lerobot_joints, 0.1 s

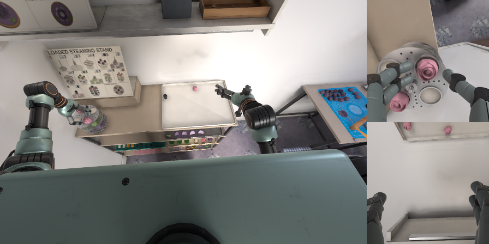R joints -18 19 140 3 -56 -73, 500 -269 1199, 91 0 -42, 0 100 0, 126, tips 0 -75 146, 12 74 147, -12 74 147. L joints 19 43 72 41 -96 -27, 482 544 1031, 0 0 -100, -97 26 0, 46, tips 0 32 145, 12 -31 146, -12 -31 146. Torso joints 918. Base. Camera 115 -3 1658, 43 -3 -90, -7 -100 0
{"right_j1.pos": -17.8, "right_j2.pos": 18.9, "right_j3.pos": 139.6, "right_j4.pos": 2.8, "right_j5.pos": -56.4, "right_j6.pos": -72.9, "right_grip.pos": 100, "right_thumb_x.pos": 0.0, "right_thumb_y.pos": -74.9, "right_thumb_z.pos": 145.6, "right_index_x.pos": 11.5, "right_index_y.pos": 73.7, "right_index_z.pos": 146.7, "right_middle_x.pos": -11.5, "right_middle_y.pos": 73.7, "right_middle_z.pos": 146.7, "left_j1.pos": 19.4, "left_j2.pos": 43.2, "left_j3.pos": 72.0, "left_j4.pos": 40.5, "left_j5.pos": -96.0, "left_j6.pos": -27.1, "left_grip.pos": 36, "left_thumb_x.pos": 0.0, "left_thumb_y.pos": 31.8, "left_thumb_z.pos": 145.3, "left_index_x.pos": 11.5, "left_index_y.pos": -31.1, "left_index_z.pos": 146.4, "left_middle_x.pos": -11.5, "left_middle_y.pos": -30.8, "left_middle_z.pos": 146.4, "t1.pos": 917.8, "forward.pos": 0.0, "left.pos": 0.0, "turn_left.pos": 0.0}

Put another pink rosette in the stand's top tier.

{"right_j1.pos": -17.9, "right_j2.pos": 19.0, "right_j3.pos": 139.7, "right_j4.pos": 2.9, "right_j5.pos": -56.4, "right_j6.pos": -72.8, "right_grip.pos": 100, "right_thumb_x.pos": 0.0, "right_thumb_y.pos": -74.9, "right_thumb_z.pos": 145.6, "right_index_x.pos": 11.5, "right_index_y.pos": 73.6, "right_index_z.pos": 146.8, "right_middle_x.pos": -11.5, "right_middle_y.pos": 73.6, "right_middle_z.pos": 146.8, "left_j1.pos": 15.5, "left_j2.pos": 44.2, "left_j3.pos": 81.3, "left_j4.pos": 43.0, "left_j5.pos": -99.3, "left_j6.pos": -19.9, "left_grip.pos": 36, "left_thumb_x.pos": 0.0, "left_thumb_y.pos": 32.5, "left_thumb_z.pos": 145.4, "left_index_x.pos": 11.5, "left_index_y.pos": -31.2, "left_index_z.pos": 146.4, "left_middle_x.pos": -11.5, "left_middle_y.pos": -31.7, "left_middle_z.pos": 146.3, "t1.pos": 917.8, "forward.pos": -0.1, "left.pos": 0.0, "turn_left.pos": 0.0}
